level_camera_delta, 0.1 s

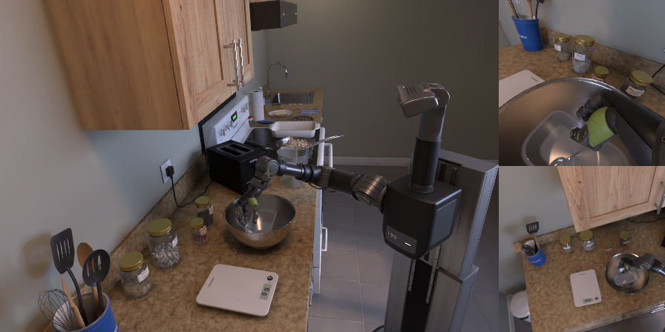R -52 666 989, 14 85 -51, -97 22 9, 25, tips 16 29 113, 25 68 113, 7 72 114, -11 72 111, -28 72 99. Camera 756, -3 41 91, 100 7 0

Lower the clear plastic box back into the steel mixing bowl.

R502459500502501502513t500493500i500510500m500506500r500507500l500507499
